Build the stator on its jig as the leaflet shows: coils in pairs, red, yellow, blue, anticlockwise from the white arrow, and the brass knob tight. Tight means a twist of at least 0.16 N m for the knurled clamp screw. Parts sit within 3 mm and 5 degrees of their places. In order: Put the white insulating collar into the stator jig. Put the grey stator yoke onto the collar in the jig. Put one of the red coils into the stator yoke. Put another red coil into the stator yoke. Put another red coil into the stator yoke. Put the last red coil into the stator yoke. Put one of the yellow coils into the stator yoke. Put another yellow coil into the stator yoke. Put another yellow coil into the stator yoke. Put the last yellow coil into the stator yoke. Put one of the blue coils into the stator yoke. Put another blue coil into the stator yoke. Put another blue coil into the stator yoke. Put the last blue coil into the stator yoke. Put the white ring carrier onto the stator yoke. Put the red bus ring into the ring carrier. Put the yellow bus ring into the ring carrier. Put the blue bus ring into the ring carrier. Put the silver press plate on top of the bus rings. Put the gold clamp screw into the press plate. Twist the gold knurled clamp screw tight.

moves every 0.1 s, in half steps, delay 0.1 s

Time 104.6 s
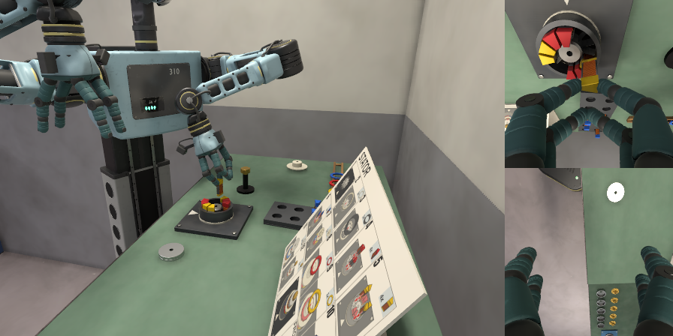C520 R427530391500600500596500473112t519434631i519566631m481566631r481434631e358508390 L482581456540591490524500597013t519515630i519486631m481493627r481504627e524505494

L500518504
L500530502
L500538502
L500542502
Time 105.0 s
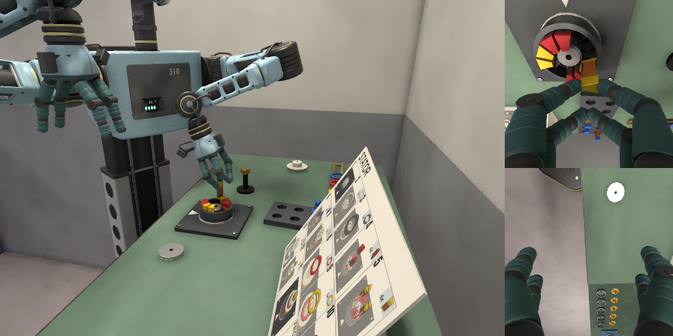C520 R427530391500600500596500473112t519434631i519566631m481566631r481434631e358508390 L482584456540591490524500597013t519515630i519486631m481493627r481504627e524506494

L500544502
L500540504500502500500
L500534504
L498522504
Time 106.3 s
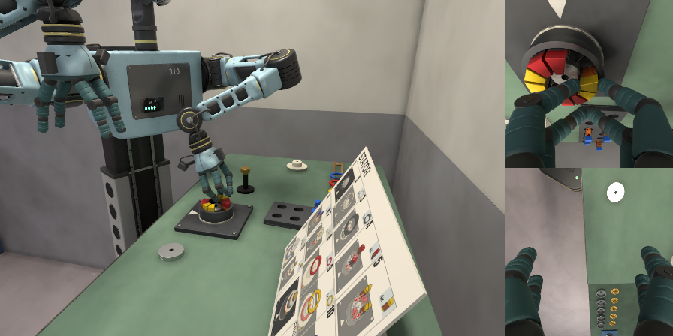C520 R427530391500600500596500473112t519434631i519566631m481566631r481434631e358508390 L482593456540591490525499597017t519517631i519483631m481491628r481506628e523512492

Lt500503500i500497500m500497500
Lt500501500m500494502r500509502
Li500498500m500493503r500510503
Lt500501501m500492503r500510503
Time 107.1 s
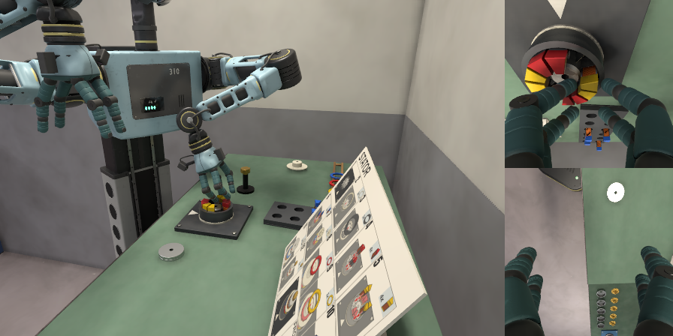C520 R427530391500600500596500473112t519434631i519566631m481566631r481434631e358508390 L482593456540591490525499597026t519521631i519479631m481480631r481520631e523512492

Re506506497 Lr500501500
hold
hold
L500498502
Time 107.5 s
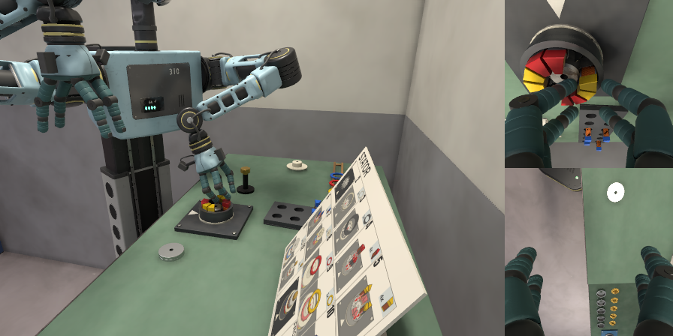C520 R427530391500600500596500473112t519434631i519566631m481566631r481434631e359509390 L482593456540591490525499597026t518521631i519479631m481480631r481521631e523511492

hold
L500490502
L502476502498498500500
L514464503498482500500t500501500i500499500m500498500r500501500
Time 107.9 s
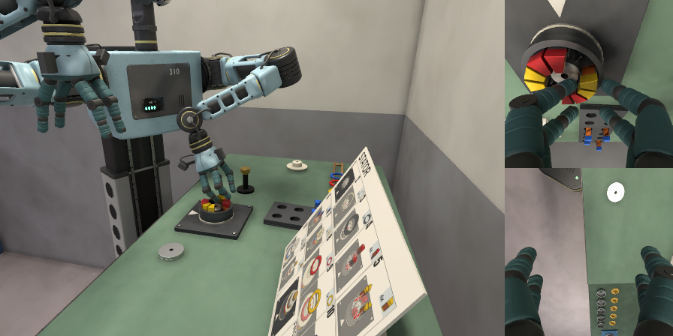C520 R427530391500600500596500473112t519434631i519566631m481566631r481434631e359509390 L482592456540591490525500597026t518521631i519479631m481480631r481521631e523511492

L534456507500458500500
L555460509500430500500
L576472508500404500500
L586486509500386500500e525508534
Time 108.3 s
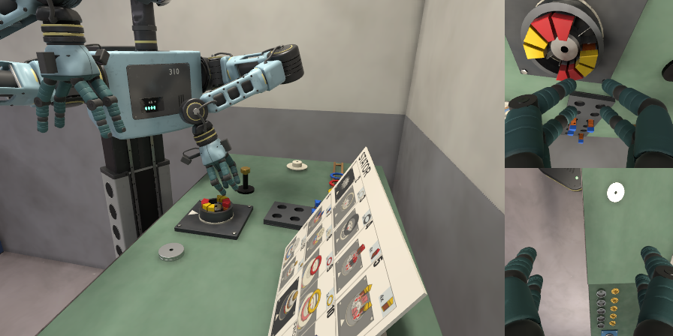C520 R427530391500600500596500473112t519434631i519566631m481566631r481434631e359509390 L488586456540591499501500600027t518522631i519478631m481478631r481522631e525509495

L592496510500376500500e525516534
L592498510500372498500e523516534
L592500508500372498500e523516536
L590500508500372498500
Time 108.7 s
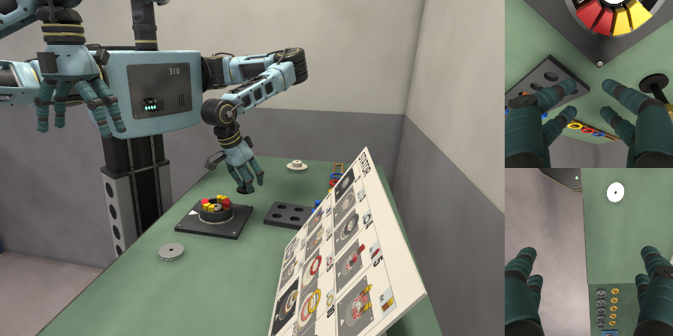C520 R427530391500600500596500473112t519434631i519566631m481566631r481434631e359509390 L502585458532591525439500579027t518522631i519478631m481478631r481522631e530510500

L588500505500372498500
L588500503500372500500
L588502501500374500500
L588502499500374500500e515516533
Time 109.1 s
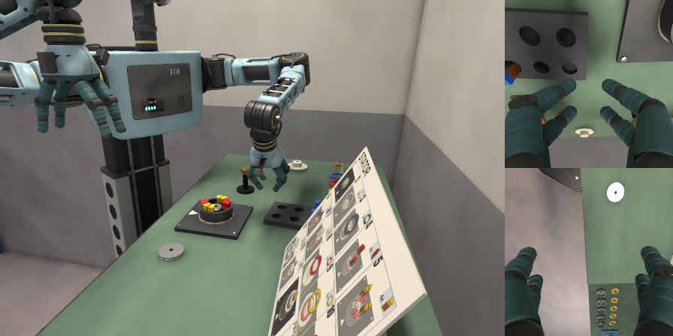C520 R427530391500600500596500473112t519434631i519566631m481566631r481434631e359509390 L515585458508591540402499520028t518522631i519478631m481478631r481522631e533514506

L587502497500374498500e513516533
L589500495500372498500e512512529
L589502493500372498500
L587504491500376498500
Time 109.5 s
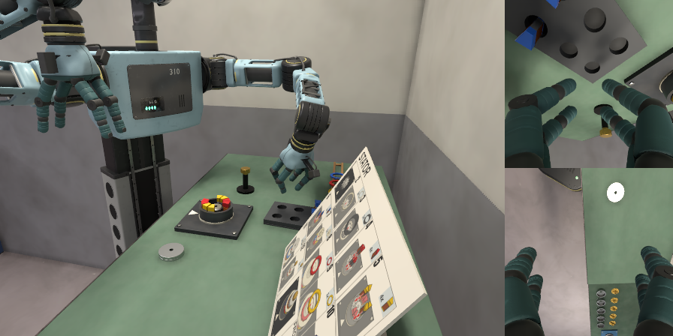C520 R427530391500600500596500473112t519434631i519566631m481566631r481434631e358509390 L529585457480591536412500452028t518522631i519478631m481478631r481522631e536517512

L583508491500384498500
L569514494498404498500
L550520496498430498500
L530520499498458500500
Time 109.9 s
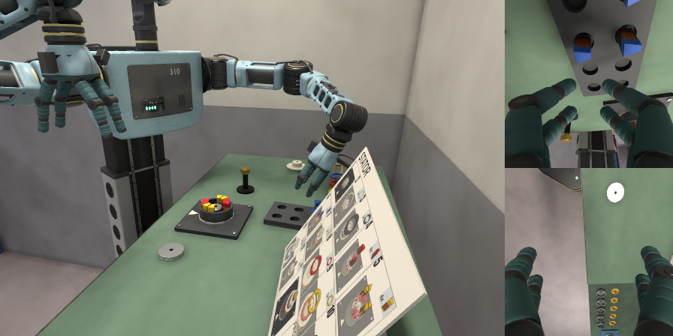C520 R427530391500600500596500473112t519434631i519566631m481566631r481434631e358509390 L540586456464591520451500413028t518522631i519478631m481478631r481522631e537519516

hold
hold
L500502500500498498500
hold
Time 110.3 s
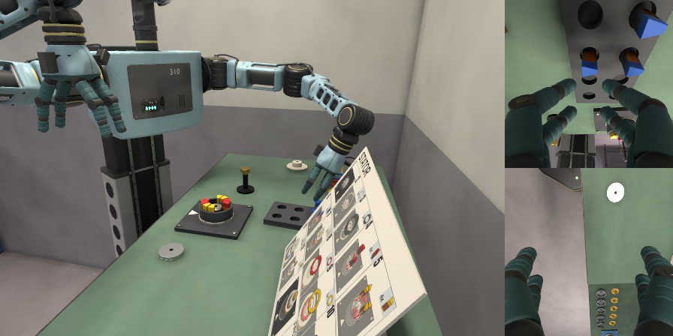C520 R427530392500600500596500473112t519434631i519566631m481566631r481434631e358509390 L544589455461591513468500405028t518522631i519478631m481478631r481522631e537521517

hold
L500500502500500500500
hold
hold
L498498504
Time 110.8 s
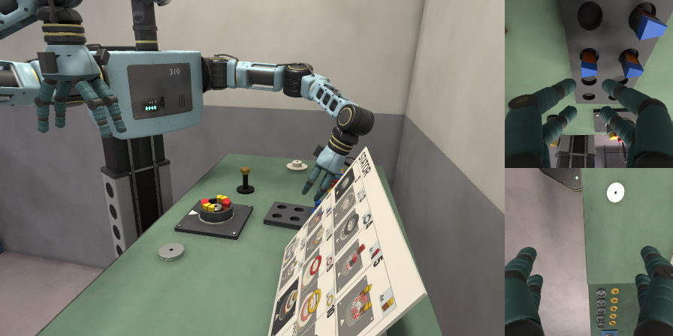C520 R427530392500600500596500473112t519434631i519566631m481566631r481434631e358509390 L544589455462591513468500405028t518522631i519478631m481478631r481522631e537521517

hold
hold
hold
L500510502
L500522502
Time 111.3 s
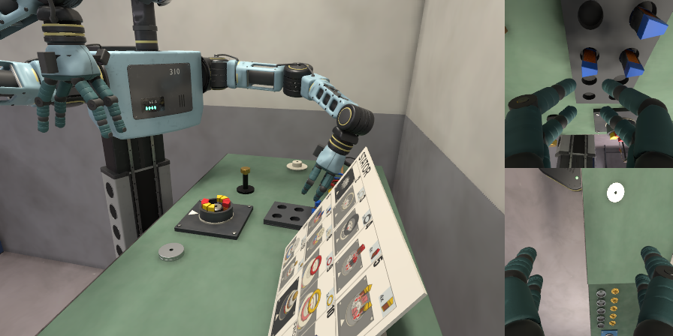C520 R427530392500600500596500473112t519434631i519566631m481566631r481434631e358509390 L544589455461591513468500405028t518522631i519478631m481478631r481522631e537521517

L500532500
L500532500t500494500i500505500m500505500r500495500
L500524500e495506492
L500514502t500494500i500505500m500505500
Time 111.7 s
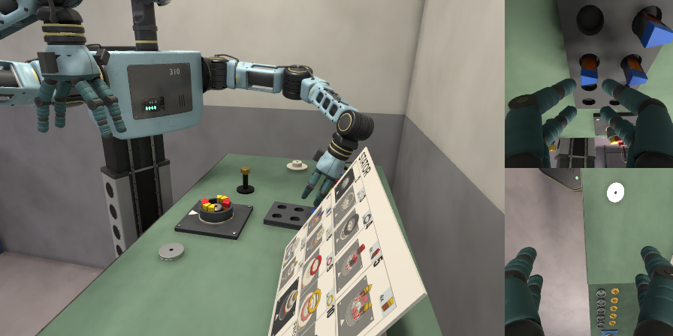C520 R427530391500600500596500473112t519434631i519566631m481566631r481434631e358509390 L544593455461591513468500405026t518521631i519479631m481478631r481521631e537523516

L500506502t500496500i500505500m500505500r500495500
Lt500496499i500505499m500504499r500496499
Lt500491496i500513495m500513495r500488495
Lt500485493i500521490m500519491r500481491
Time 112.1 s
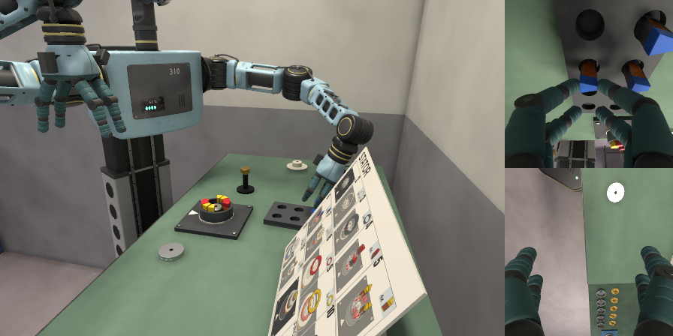C520 R427530392500600500596500473112t519434631i519566631m481566631r481434631e358509390 L544595455461591513468500405016t518516632i519483631m481484631r481515631e537524515

hold
Li500521490m500511495r500489495
L498496504t500487495i500520491m500509496r500492496
L498484504m500508496
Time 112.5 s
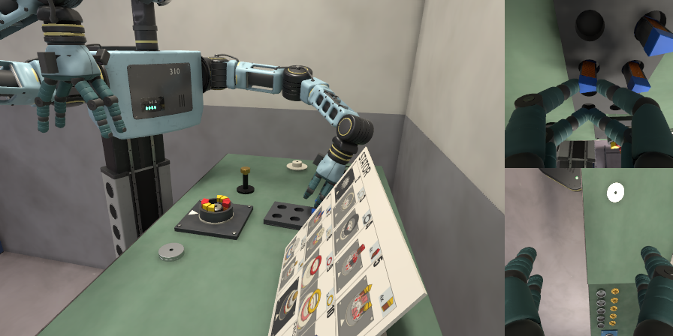C520 R427530391500600500596500473112t519434631i519566631m481566631r481434631e358509390 L544595455461591513468500405013t518514630i519484631m481494627r481506627e537524515

L498466502t500488496r500492497
L498440502i500519492m500507497r500493497
L496420502500504500500t500486494i500522490m500510495r500490495
L480416502500522500500t500485493i500524488m500512494r500488494
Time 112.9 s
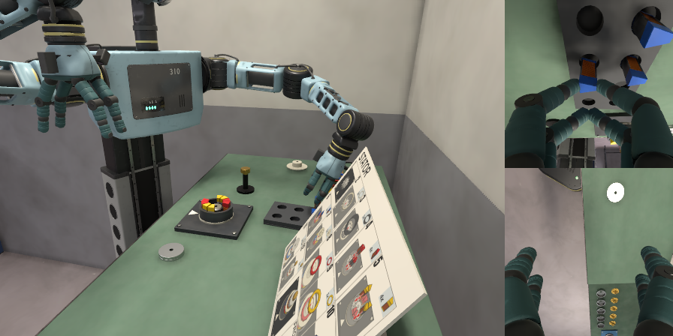C520 R427530391500600500596500473112t519434631i519566631m481566631r481434631e358509390 L544591455462591513468500405013t518514631i519484631m481494627r481506627e537522517

L460428501500544500500t500484493
L434450496500572500500i500525488e490468471
L414468495500596500500r500488494
L400484492502612500500
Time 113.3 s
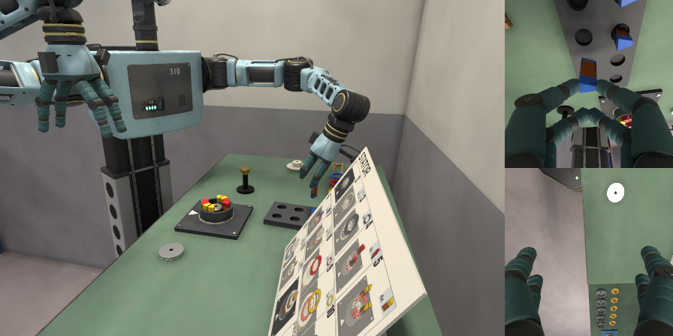C520 R427530392500600500596500473112t519434631i519566631m481566631r481434631e358509390 L539580454465592520450500413013t518514631i519484631m481494627r481505627e537516516

L394492491502620500500
L395494489502622500500
L395496489500624502500e471484439
L395496487500624502500
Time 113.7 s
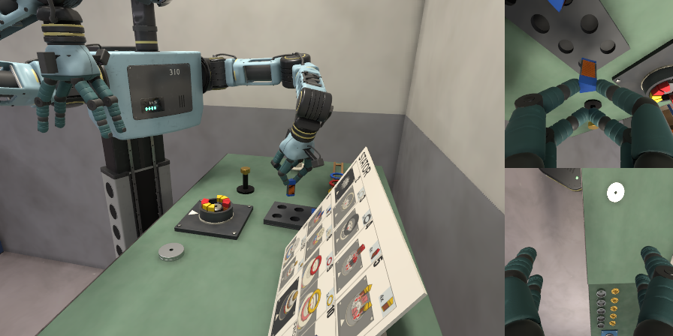C520 R427530391500600500596500473112t519434631i519566631m481566631r481434631e359510390 L524578453484592537409501459013t518514631i519484631m481494627r481505627e534514508

L395498485500624502500
L395498483500622500500
L395498481500622500500
L395498479500622500500e453482440
